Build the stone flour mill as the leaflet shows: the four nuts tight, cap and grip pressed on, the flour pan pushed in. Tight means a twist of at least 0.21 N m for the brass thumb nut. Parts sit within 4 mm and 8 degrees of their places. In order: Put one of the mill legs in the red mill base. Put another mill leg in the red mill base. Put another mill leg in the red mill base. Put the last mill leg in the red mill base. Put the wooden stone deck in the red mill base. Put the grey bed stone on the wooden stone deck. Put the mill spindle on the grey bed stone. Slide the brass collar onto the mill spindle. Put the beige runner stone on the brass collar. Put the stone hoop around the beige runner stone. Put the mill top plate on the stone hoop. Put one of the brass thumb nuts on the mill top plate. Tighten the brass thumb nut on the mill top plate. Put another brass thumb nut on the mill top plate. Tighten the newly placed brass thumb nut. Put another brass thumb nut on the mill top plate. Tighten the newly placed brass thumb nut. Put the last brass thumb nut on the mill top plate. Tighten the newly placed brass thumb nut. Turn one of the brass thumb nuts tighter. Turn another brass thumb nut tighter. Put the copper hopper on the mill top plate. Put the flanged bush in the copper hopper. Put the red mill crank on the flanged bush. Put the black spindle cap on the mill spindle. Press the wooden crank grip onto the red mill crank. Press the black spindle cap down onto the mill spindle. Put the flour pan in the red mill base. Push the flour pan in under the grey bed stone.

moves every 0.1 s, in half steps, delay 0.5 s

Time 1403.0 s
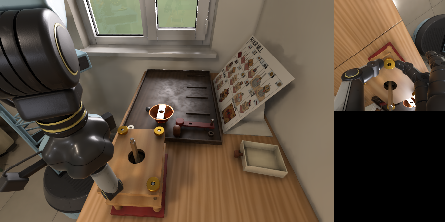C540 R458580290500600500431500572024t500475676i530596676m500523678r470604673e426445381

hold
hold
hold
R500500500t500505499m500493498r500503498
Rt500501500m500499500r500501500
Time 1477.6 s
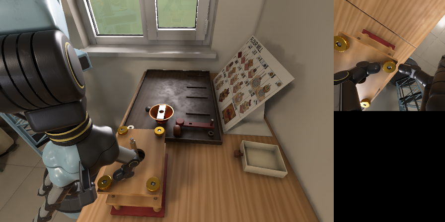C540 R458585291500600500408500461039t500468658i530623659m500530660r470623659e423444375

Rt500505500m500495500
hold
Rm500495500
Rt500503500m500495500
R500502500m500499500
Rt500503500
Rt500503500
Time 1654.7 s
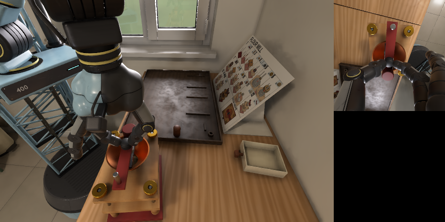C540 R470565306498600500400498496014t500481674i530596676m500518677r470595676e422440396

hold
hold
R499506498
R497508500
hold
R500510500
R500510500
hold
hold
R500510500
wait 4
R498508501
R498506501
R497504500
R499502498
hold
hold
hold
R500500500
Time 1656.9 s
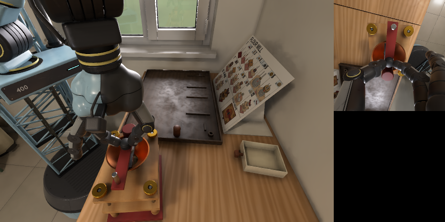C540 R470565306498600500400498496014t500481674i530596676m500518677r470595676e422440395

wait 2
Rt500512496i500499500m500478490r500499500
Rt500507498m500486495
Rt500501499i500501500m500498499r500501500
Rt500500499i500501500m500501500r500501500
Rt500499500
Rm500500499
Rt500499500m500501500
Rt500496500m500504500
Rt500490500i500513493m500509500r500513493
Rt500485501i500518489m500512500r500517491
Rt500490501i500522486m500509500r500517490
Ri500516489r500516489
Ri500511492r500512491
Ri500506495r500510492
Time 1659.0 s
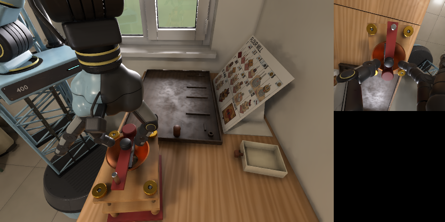C540 R470565306498600500400498496043t500466676i530621660m500532678r470621661e422440395

R502468499
R500460500
R498462501r500502498
R498478501
R500494500
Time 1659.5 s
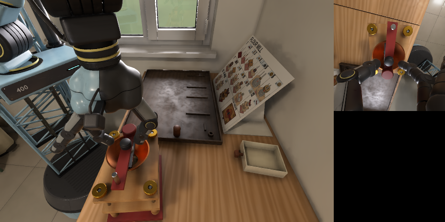C540 R470563306498600500400498495043t500466676i530624657m500532678r470624658e422439396

hold
hold
R503500503500498500500
R505502506500494500500
R509502514500486500500
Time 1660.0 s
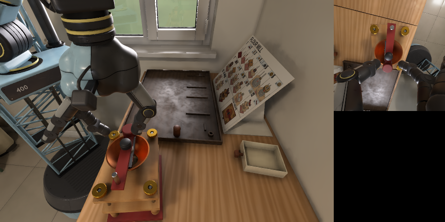C540 R469555306498600500400498496043t500466676i530624657m500532678r470623659e418436397

R511500520500480500500
R515498524500474500500
R517496527500472500500
R518496529500472500500
R517496527500472500500
R518498529500470500500
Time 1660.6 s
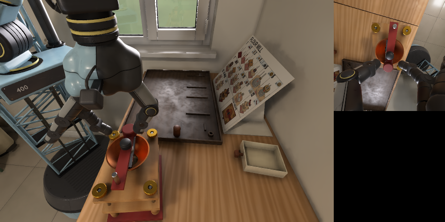C540 R471556308498600500400498491043t500466676i530624657m500532678r470623659e418436397

R520498528500470500500
R518498529500470500500
R518498529500470500500
R518498529500470500500
R518498529502472499500
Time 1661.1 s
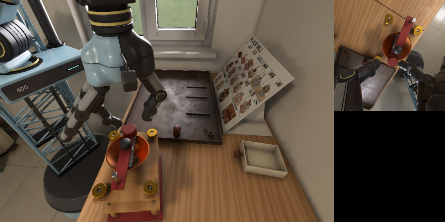C540 R475555314498600499406498467043t500466676i530624657m500532678r470623659e415434399

R519498526500472500500
R517498525500470500500
R520498528501470502500
R520500528501472502500
R520504528500472500500
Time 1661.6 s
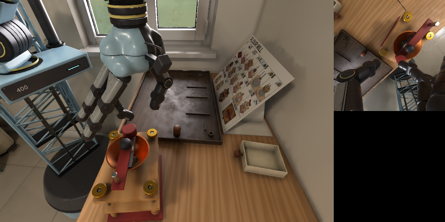C540 R480554322498600498418497443043t500466676i530624657m500532678r470623659e413432400

R520508528502470499500
R517512527502470499500
R517516525500470500500
R520518528500470500500
R521520529500470500500
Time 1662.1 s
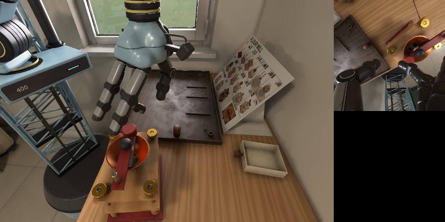C540 R485554329498600498436497423043t500466676i530624657m500532678r470623659e412432401

R521522529500472500500
R518526529502472499500
R520526530502470499500
R520528530500470500500
R520530530499472498500e515510509
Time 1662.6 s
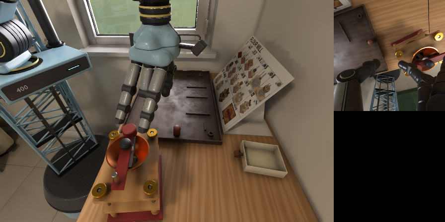C540 R490557336498600498459497409043t500466676i530624657m500532678r470623659e412432401

R519532533499472498500
R515528531500470500500
R515528531502470499500
R517536530502470499500
R516548529500472500500
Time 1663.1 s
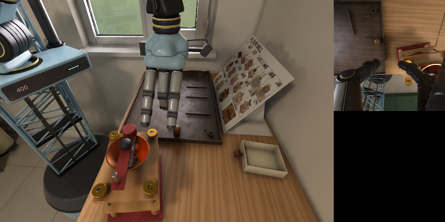C540 R495564344499600498484498401043t500466676i530624657m500532678r470623659e415434401

R513562526500474500500
R508572519500478500500
R503576510500484500500
R502572506502488499500
R501564502500490497500
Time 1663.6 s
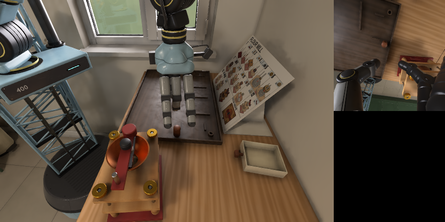C540 R500572352500600498511498401043t500466676i530624657m500532678r470623659e418436402

R499554498
R497540500500496500500
R498526501500498500500
R500512500
hold
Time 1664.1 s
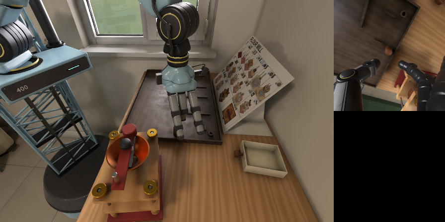C540 R502590356500600498529498404043t500466676i530624657m500532678r470623659e427443400

hold
hold
R502504499
R503508497
R503512497
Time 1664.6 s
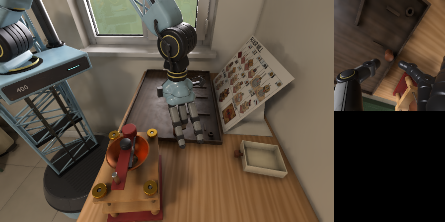C540 R502599356500600498532498405043t500466676i530624657m500532678r470623659e431447398

R500512497
R499512498
R498512501
R498512501
R498510501
R500510500
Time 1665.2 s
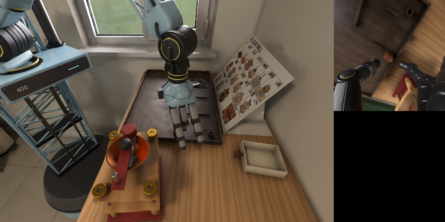C540 R502601356500600497532498405043t500466676i530624657m500532678r470623659e432448398

R500512500
R501512502
R501512502
R500512500
R500512500
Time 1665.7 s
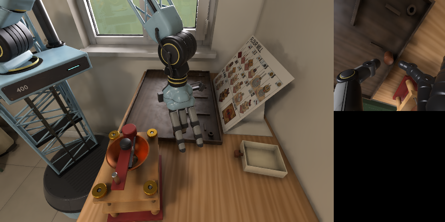C540 R502604356500600497532498405043t500466676i530624657m500532678r470623659e434450397

R500512500
R500512500
R499514498
R499512498
R499508498
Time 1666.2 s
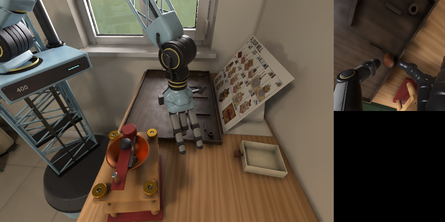C540 R502607356500600497532497405043t500466676i530624657m500532678r470623659e435452397

R500504500
hold
hold
Rr500502498
Rt500503500m500497500
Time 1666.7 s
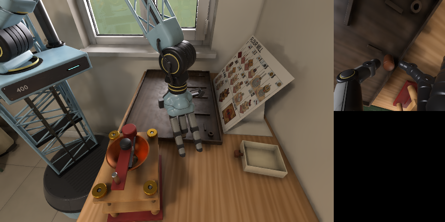C540 R502611356500600497532498405043t500466676i530624657m500532678r470623659e437453396

Rt500504500m500496500
Rt500504500
Rt500504500m500496500
Rt500504500m500496500
Rt500504500
Rt500504500m500496500
Rt500504500m500496500
Rt500504500
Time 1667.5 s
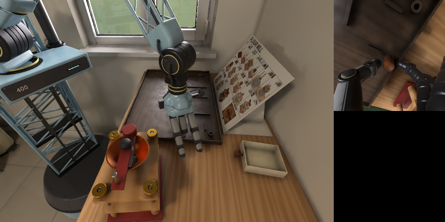C540 R502611356500600497532497405036t500469675i530624657m500529678r470622659e437454396

Rt500504500m500496500
Rt500499500m500500501
Rt500502499i500499501m500495498r500501499
Rt500505498i500495504m500490496r500498502
Rt500508497i500493506m500487495r500493505
